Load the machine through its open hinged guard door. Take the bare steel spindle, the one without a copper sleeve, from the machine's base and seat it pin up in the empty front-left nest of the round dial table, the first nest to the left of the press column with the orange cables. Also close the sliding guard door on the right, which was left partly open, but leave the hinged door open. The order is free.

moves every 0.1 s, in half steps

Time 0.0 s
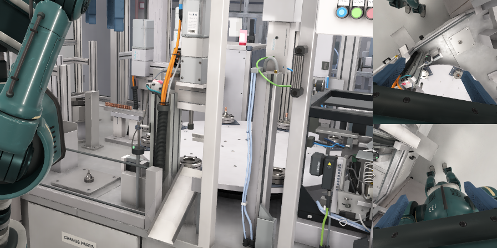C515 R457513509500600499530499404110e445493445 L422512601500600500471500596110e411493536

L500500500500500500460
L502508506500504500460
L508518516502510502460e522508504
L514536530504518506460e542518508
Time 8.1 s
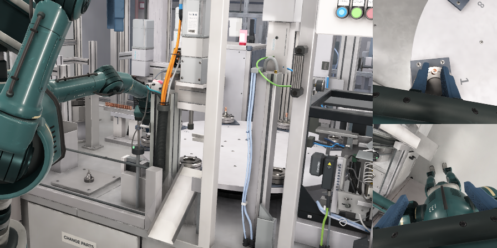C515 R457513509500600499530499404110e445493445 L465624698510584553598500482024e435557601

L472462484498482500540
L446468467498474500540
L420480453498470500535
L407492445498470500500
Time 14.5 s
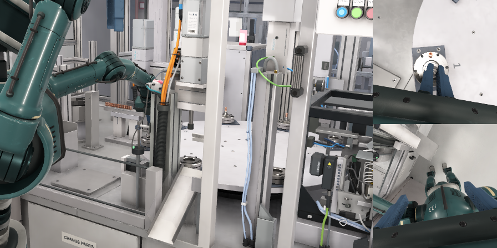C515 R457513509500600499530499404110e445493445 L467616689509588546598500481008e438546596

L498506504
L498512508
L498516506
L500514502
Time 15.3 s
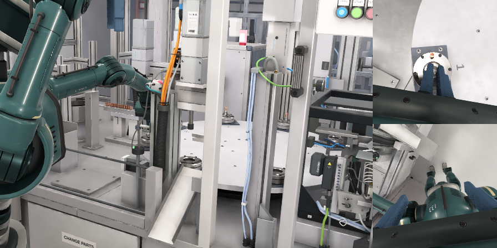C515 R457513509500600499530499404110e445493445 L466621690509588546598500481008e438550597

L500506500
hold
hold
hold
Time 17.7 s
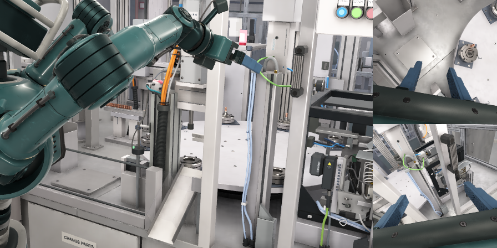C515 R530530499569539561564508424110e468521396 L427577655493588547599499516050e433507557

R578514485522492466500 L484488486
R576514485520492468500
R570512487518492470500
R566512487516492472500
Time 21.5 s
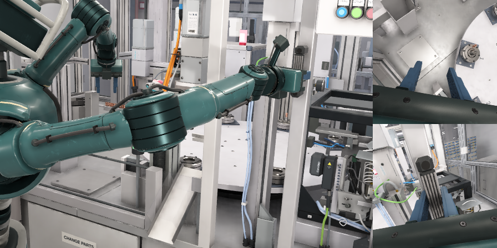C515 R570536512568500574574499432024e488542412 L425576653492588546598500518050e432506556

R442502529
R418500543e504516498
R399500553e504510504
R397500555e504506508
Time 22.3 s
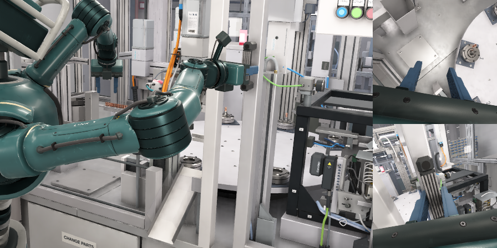C515 R541536528569501572572499431024e489544415 L425576653492588546598500518050e432506555

R430500539
R448500529
R466500522
R472500518
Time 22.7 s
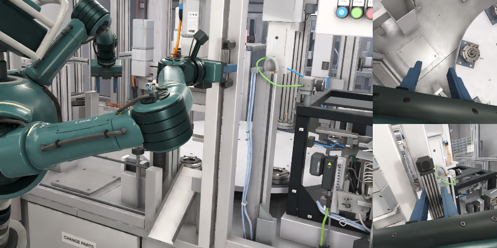C515 R528536534569501573573499431024e490543420 L425576653492588546598500518050e432506555

R472500518
R472500518
hold
R478500514
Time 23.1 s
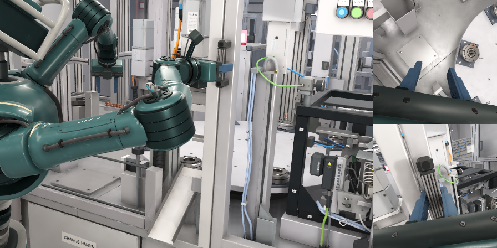C515 R525536536569500572572499431024e490543422 L425576652491588546598500518050e432506555

hold
hold
hold
R490500510502496502540
R498500504502496502540
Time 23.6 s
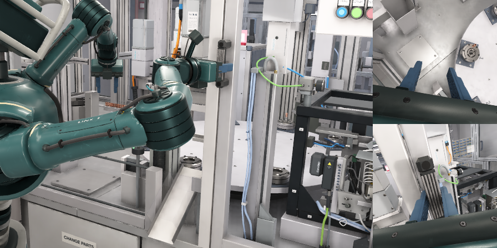C515 R525536536569500573573499431024e490543422 L425576652492588546598500518050e432506555

R500500504502498502540
R504500496502500502537
R496500488
R482500478
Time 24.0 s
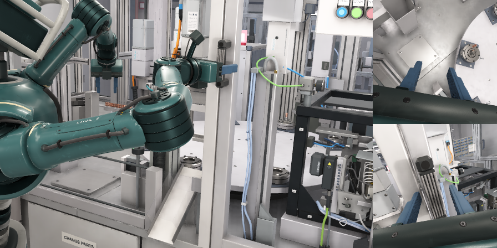C515 R525536536568500573573500432055e490544420 L425576653492588546598500518050e432506555

R466498468
R456500456
R449500443e481488448
R443500437e477488442
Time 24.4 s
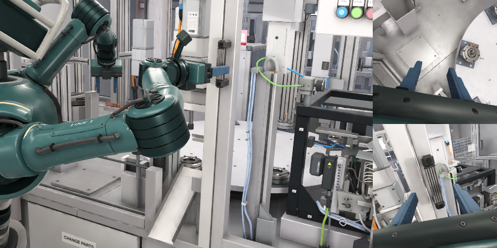C515 R516536526568500573573501432070e488543412 L425576653492588546598500518050e432506555

R445500441
R453500449
R468500464
R478500476
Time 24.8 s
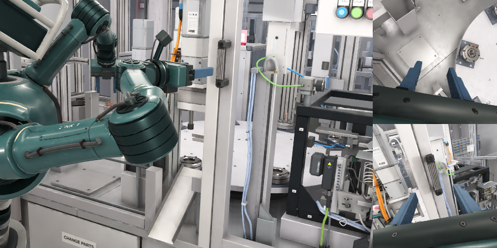C515 R506535516568500574574501432070e484542402 L425576653492588546598500518050e432506555

R488500488
hold
hold
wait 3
R500500502
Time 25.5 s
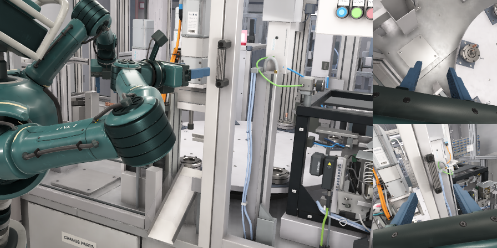C515 R505535514568500573573501432070e483542400 L425576653492588546598500518050e432506555

hold
hold
hold
hold
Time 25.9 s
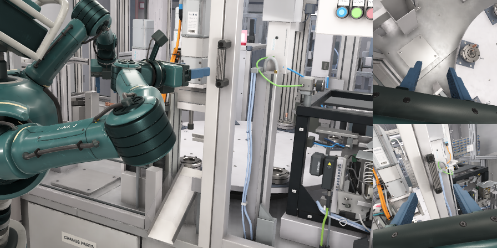C515 R505535514568500573573501432070e483542401 L425576653492588546598500518050e432506555

hold
hold
hold
hold
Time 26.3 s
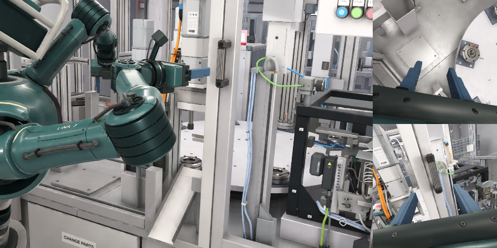C515 R505535514568500573573501432070e483542401 L425576653492588546598500518050e432506555

done
